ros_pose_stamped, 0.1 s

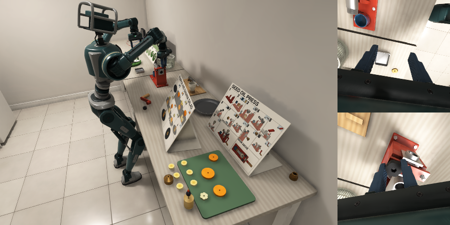R 482 -30 174, 0 0 -100, -90 -44 0, 28. L 345 186 290, 0 0 -100, -98 20 0, 62. Base. Camera -256 -1481 785, 38 74 -55, 87 -49 -5
right_pose: {position: {x: 0.4821, y: -0.0299, z: 0.1740}, orientation: {x: 0.848, y: -0.529, z: 0.000, w: 0.001}}
right_gripper: {position: 0.0283}
left_pose: {position: {x: 0.3446, y: 0.1861, z: 0.2897}, orientation: {x: -0.633, y: 0.774, z: 0.000, w: 0.001}}
left_gripper: {position: 0.0619}
base: {forward: 0.0000, left: 0.0000, turn_left: 0.000}

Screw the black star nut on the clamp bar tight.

right_pose: {position: {x: 0.4819, y: -0.0295, z: 0.1740}, orientation: {x: 0.749, y: -0.663, z: 0.000, w: 0.001}}
right_gripper: {position: 0.0246}
left_pose: {position: {x: 0.3447, y: 0.1863, z: 0.2893}, orientation: {x: -0.634, y: 0.774, z: 0.000, w: 0.001}}
